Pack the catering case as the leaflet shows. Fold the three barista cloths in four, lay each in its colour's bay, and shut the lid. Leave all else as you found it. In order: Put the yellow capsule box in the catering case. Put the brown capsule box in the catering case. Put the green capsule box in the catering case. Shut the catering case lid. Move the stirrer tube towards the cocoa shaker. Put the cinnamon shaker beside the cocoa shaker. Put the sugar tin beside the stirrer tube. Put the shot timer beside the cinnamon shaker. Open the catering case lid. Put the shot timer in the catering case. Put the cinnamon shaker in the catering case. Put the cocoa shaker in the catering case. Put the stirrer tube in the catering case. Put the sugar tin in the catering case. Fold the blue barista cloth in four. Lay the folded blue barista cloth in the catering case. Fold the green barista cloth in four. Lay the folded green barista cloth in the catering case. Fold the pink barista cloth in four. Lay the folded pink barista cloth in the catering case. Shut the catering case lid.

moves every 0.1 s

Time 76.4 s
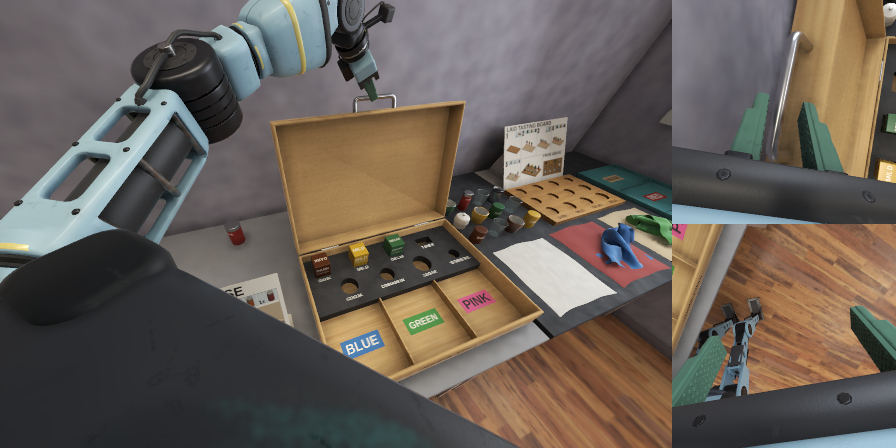C542 R638556272500600500590500456110e622502196 L522540419541575552529543415028e451521334 E526543

L502504502
L503504503
L502503504
L502504504
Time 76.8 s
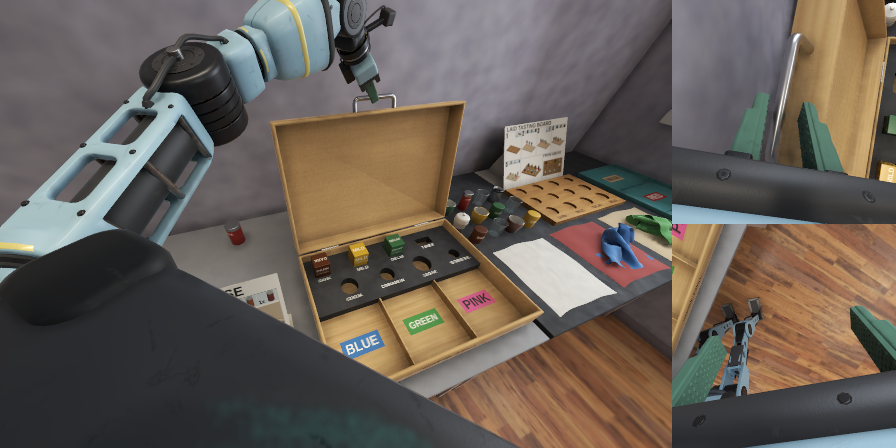C542 R638557272500600500590500456110e622502196 L523541420541575552529543415028e453522334 E526543

L502504504
L503504503
L502504503
L501504503
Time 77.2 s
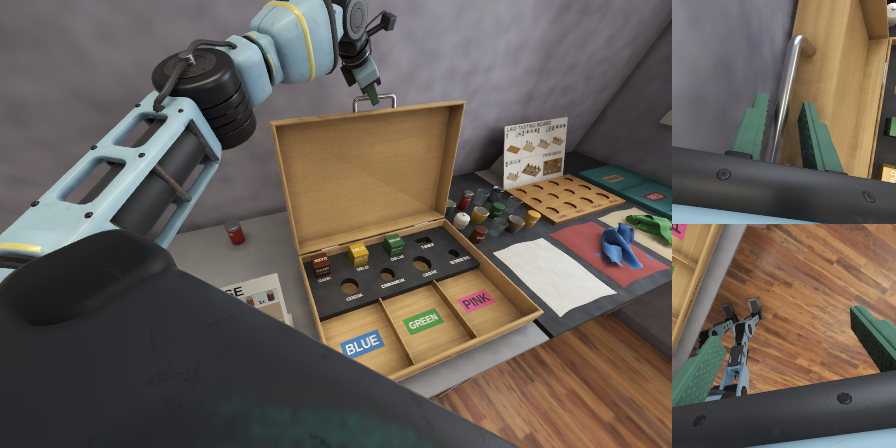C542 R638557272500600500590500456110e622502196 L524543421541575552529543415028e456523334 E526543

L501504504
L502504503
L503504503
L502503502
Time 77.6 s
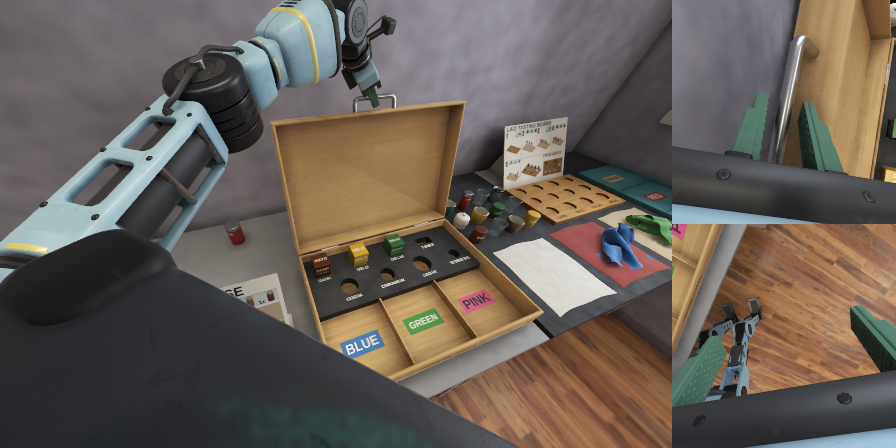C542 R638556272500600500590500456110e622502196 L524545423541575552529543415028e459524333 E526543

hold
hold
hold
L500500500500500500473
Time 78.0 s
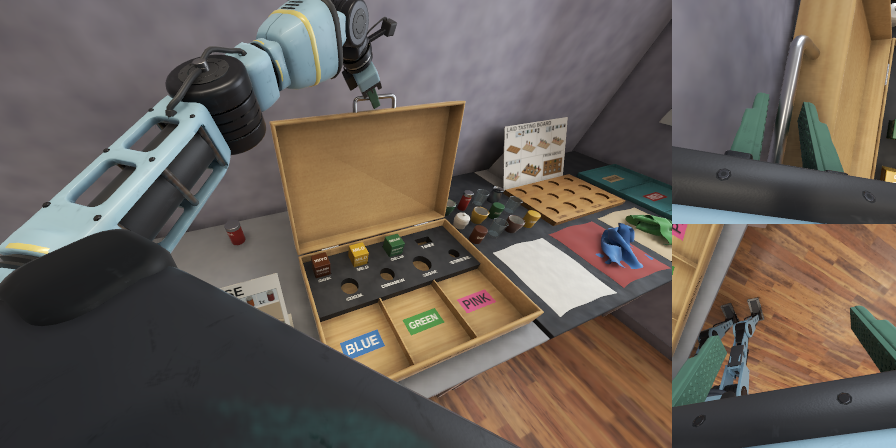C542 R638556272500600500590500456110e622502196 L525545423541575552529543415028e459524333 E526543

L500500500
hold
hold
hold
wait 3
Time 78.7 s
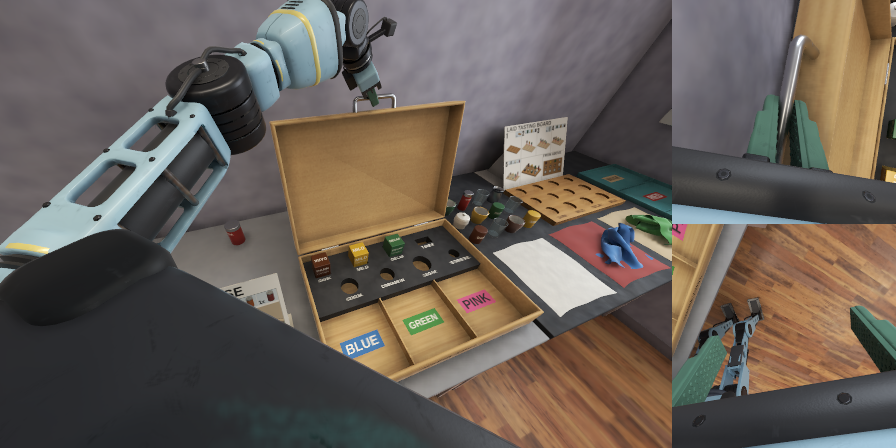C542 R638557272500600500590500456110e622502196 L525545423541575552529543415012e459524333 E526543

L504496490
L508493479500499500500
L510492474499499500500
L511493473498499500500e489487497
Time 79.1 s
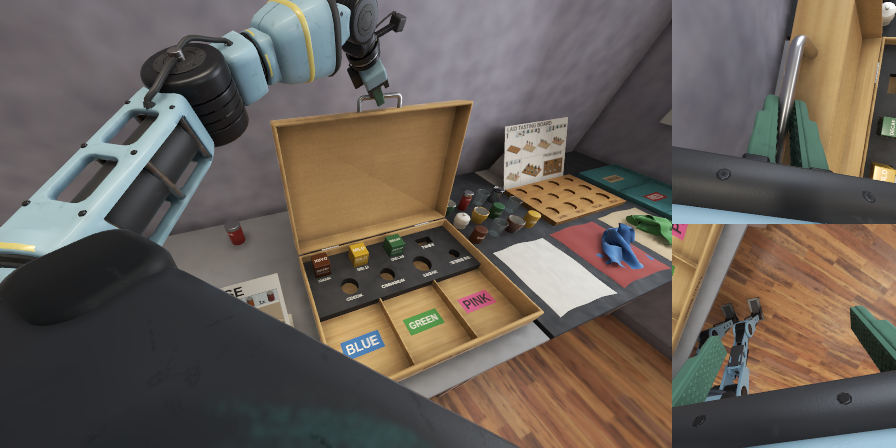C543 R638556272500600500590500456110e623502196 L527543416540575552529544415012e453522334 E526543

L511494473498499500500
L511495473498499500500
L511496473
L511497473498499500500
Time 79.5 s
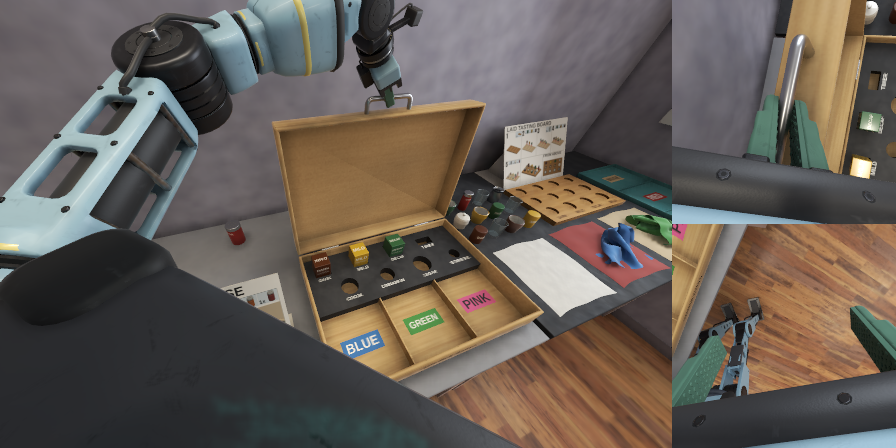C542 R638557272500600500590500456110e623502196 L532541403539577551529542414012e449517333 E526543

L511498473
L511499473498499500500
L511500474
L510500474497500500500
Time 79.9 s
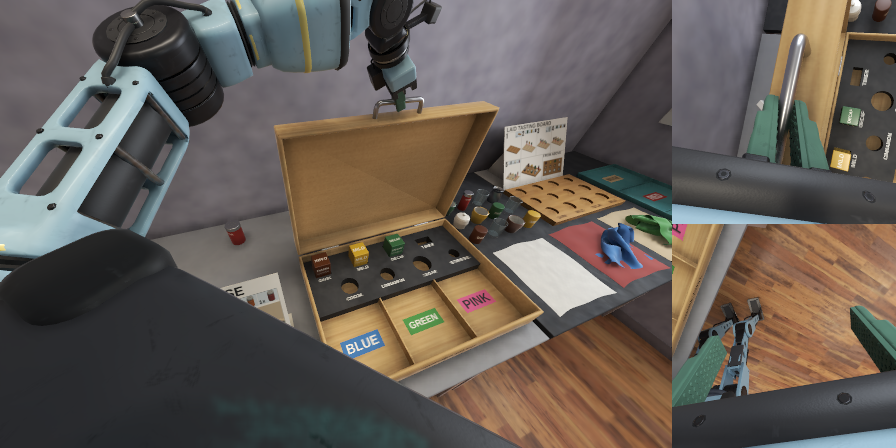C542 R638557272500600500590500456110e623502197 L535540392537578550530541414012e447514332 E526543

L510501474e499492497
L511501474498499500500
L511502474498499500500
L512503475
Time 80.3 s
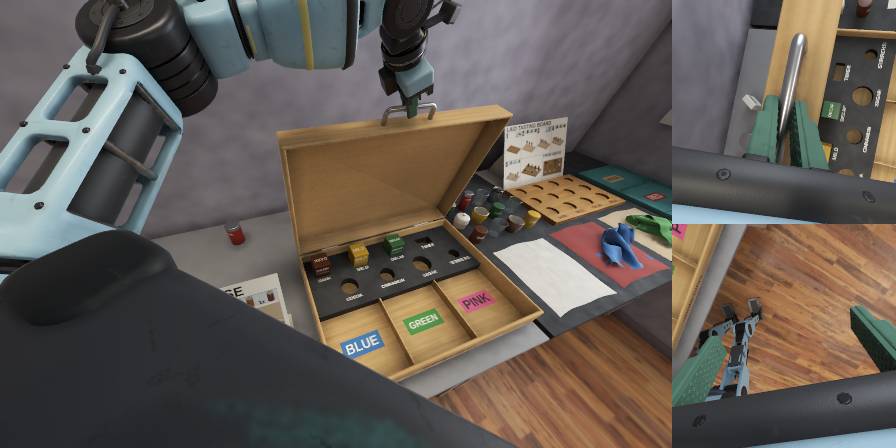C542 R638556272500600500590500456110e622502196 L539540381536580549530539413012e447510330 E526543

L512504474498500500500
L512504473
L513505473498499500500
L513506473498499500500e507494495
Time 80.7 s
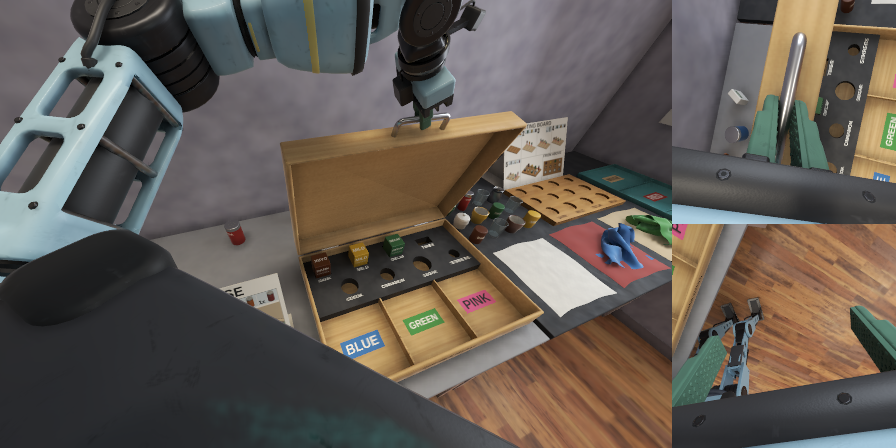C542 R638556272500600500590500456110e623502196 L543542369535581547531538413012e449508329 E526543

L513507473498500500500e507494495
L513507475498500500500e507495496
L513508476498500500500
L512508476498500500500
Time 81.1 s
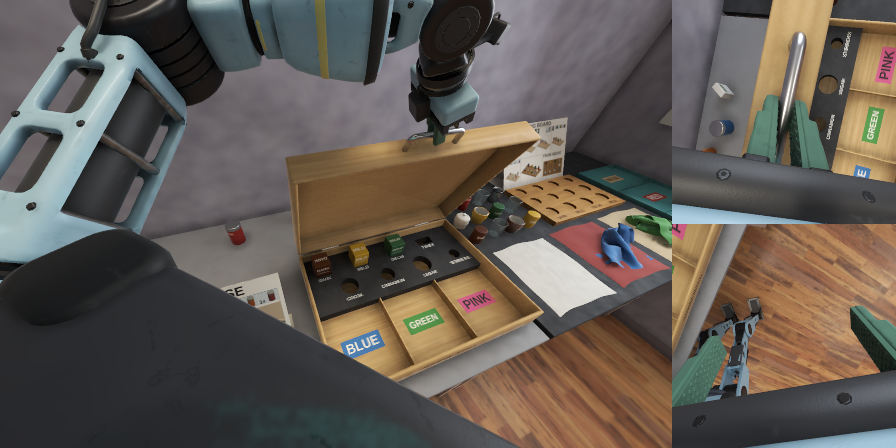C542 R638557272500600500590500456110e623502197 L547545359534582546531537412012e452506327 E526543

L512509477498500500500
L512510477
L512511477498500500500
L511511480
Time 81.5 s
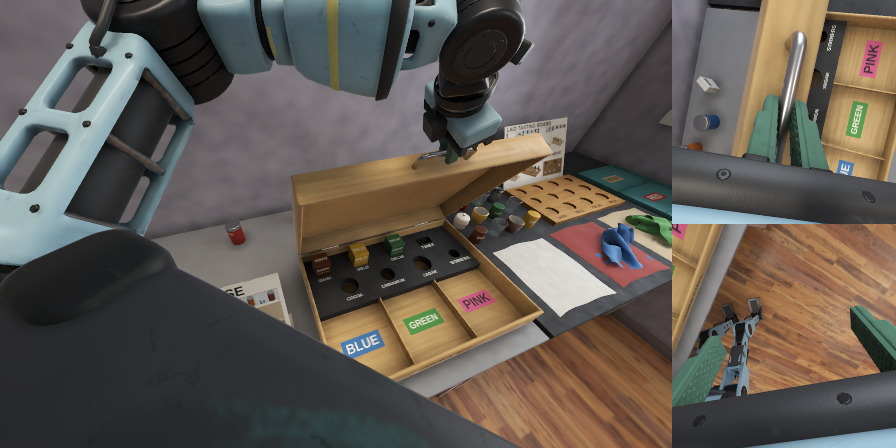C542 R638556272500600500590500456110e623502196 L551550348532584544531535412012e456505326 E526543

L508507488
L505503497
hold
hold
L508505492498500499500
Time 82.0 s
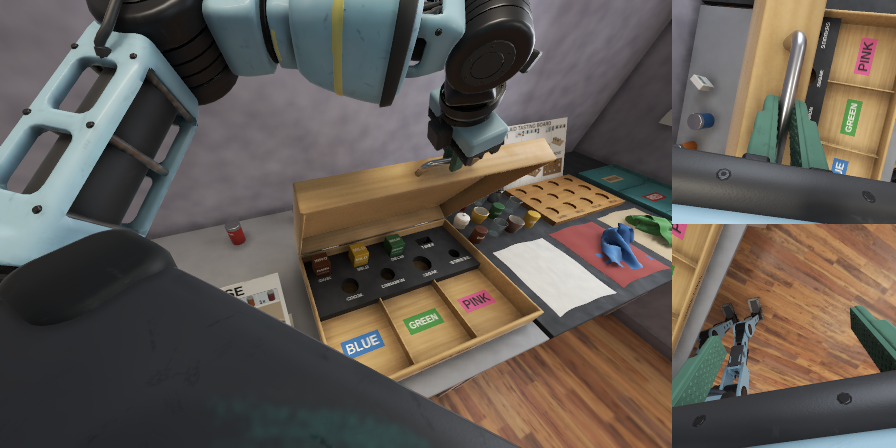C542 R638556272500600500590500456110e623502196 L551552345532584544531535411012e457506326 E526543

L512510482e510499497
L513513478498500499500e512498496
L513513478
L513514479498500500500
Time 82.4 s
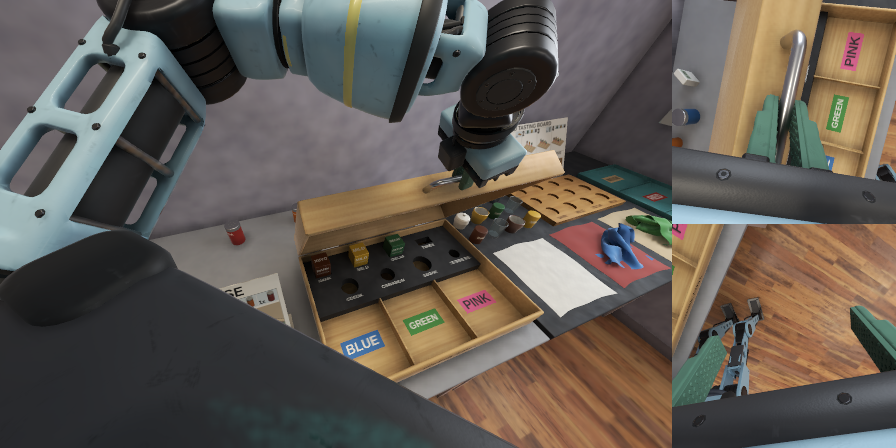C542 R638556271500600500590500456110e623502196 L554557336532585542531532411012e461505324 E526543

L513515480
L513516480498501500500
L512517480
L512517481498500500500
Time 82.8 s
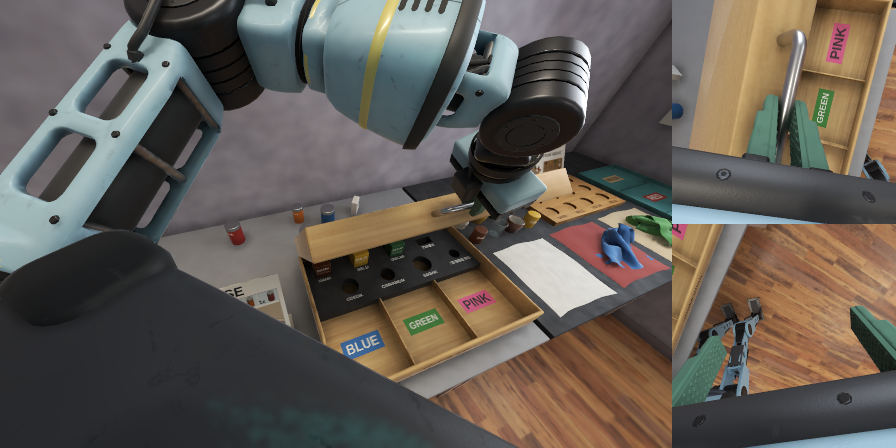C542 R638556271500600500590500456110e623502196 L558564326530586540531531410012e467506323 E526543

L511517481
L511518482498501499500
L511519482498501499500e514504495
L511519482498500500500
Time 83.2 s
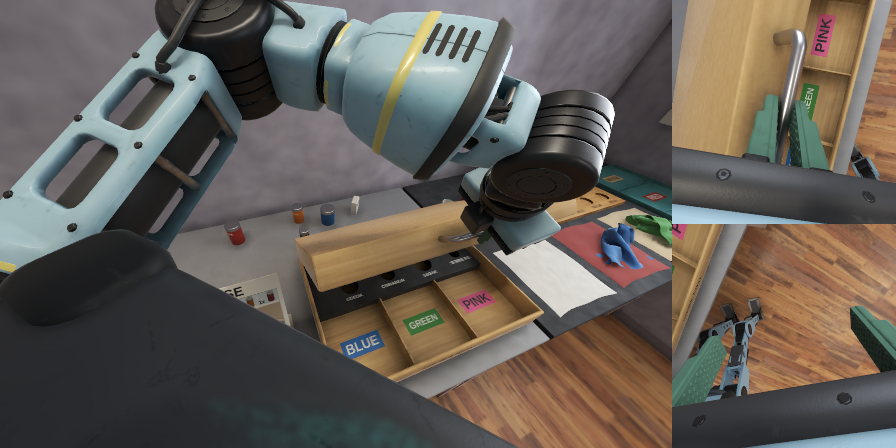C542 R638556272500600500590500456110e623502196 L561572318530587539532529410012e473508321 E526543

L510519483
L510520484498500500500
L510520485498500500500
L510520486498501500500
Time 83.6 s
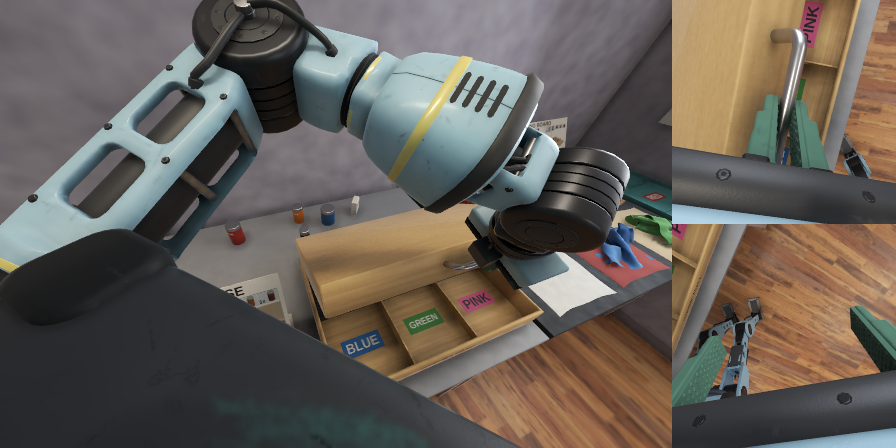C542 R638556272500600500590500456110e623502197 L563582310528589537532528409012e480512320 E526543

L510520486498501500500
L510521487
L510522487498500500500
L510522488e515510494
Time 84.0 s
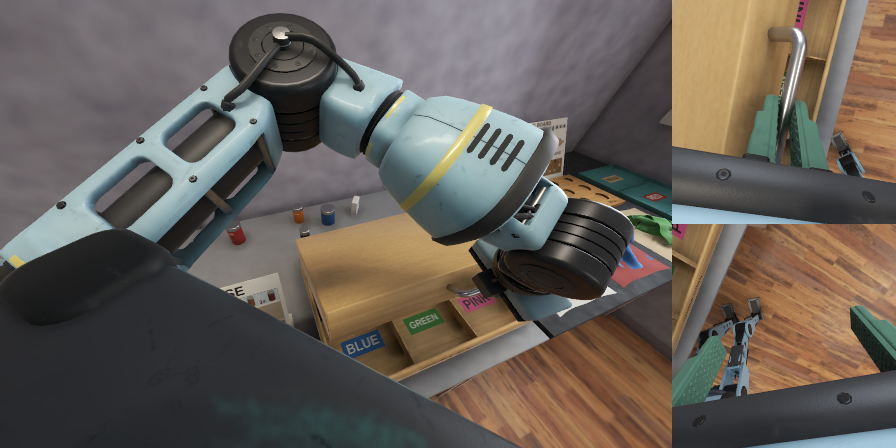C542 R638556272500600500590500456110e623502197 L566592304527590535532526409012e487517318 E526543

L509522488498501500500
L509522488498501500500
L509523488
L509523490499501500500
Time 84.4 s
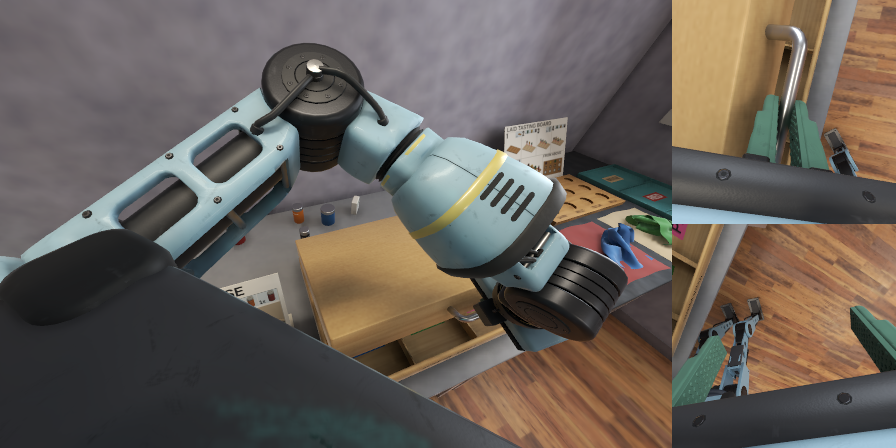C542 R638556272500600500590500456110e623502196 L567601299526590534532525409012e492522315 E526543

L509524490498500500500
L509524491498501500500e512515495
L509522492498501500500e511512495
L507512495e506508497
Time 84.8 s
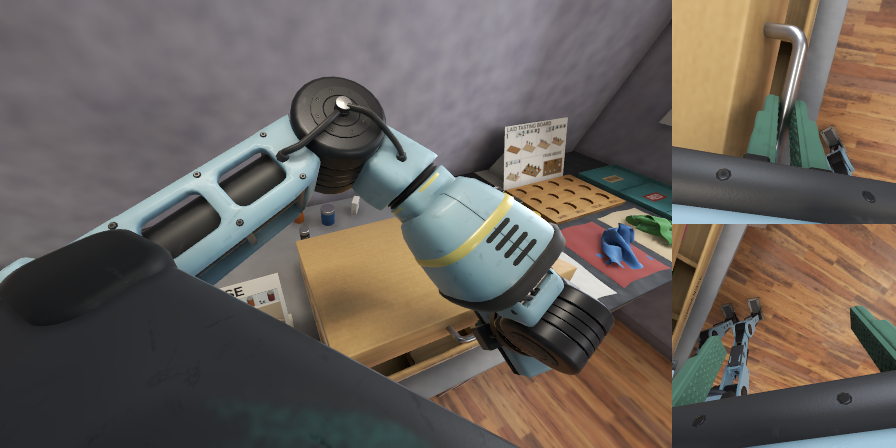C542 R638556272500600500590500456110e623502196 L569612294525591532532524408012e498528313 E526543

L506502498
hold
hold
L505505497
